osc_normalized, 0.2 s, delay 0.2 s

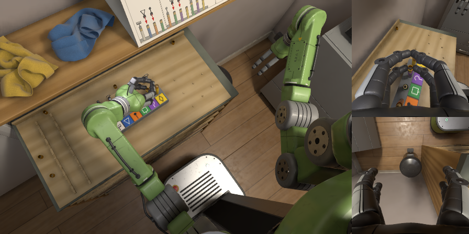R 389 -471 75, 0 0 -100, 0 100 0, 126, tips 18 -74 147, 18 74 147, -18 74 147, -18 -74 147. L 537 40 151, 28 -77 -58, -94 -34 0, 0, tips 19 6 146, 18 -5 145, -18 -12 146, -18 13 146. Base. Camera 252 188 894, 18 -21 -96, -56 -82 8

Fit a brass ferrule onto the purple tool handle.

[0.000, 0.000, 0.000, 0.000, 0.000, 0.000, -1.00, 0.000, 0.000, 0.000, 0.000, 0.000, 0.000, 0.000, 0.000, 0.000, 0.000, 0.000, 0.000, 0.002, -0.002, -0.031, 0.000, 0.000, 0.000, 1.00, 0.000, 0.000, 0.000, 0.000, 0.000, 0.000, 0.000, 0.000, 0.000, 0.000, 0.000, 0.000, 0.000, 0.000, 0.000]
